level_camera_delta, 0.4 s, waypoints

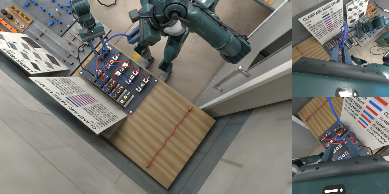R -230 873 410, 23 79 -57, -93 0 -38, 44. L -49 604 328, -61 79 -3, -6 0 100, 12. Base. Camera 1208, 0 98 19, 100 0 0

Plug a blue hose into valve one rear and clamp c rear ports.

R500500500 L496498506500502502488 B500500500
